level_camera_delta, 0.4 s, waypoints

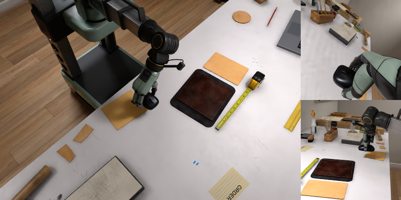R -21 775 481, 0 100 0, -69 0 -72, 54, tips 15 11 124, 23 80 125, 6 79 125, -11 43 56. Camera 844, -1 85 52, 100 1 0

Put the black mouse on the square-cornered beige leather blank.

R414524490500515501485t501509500i500495500m500496499r500500500
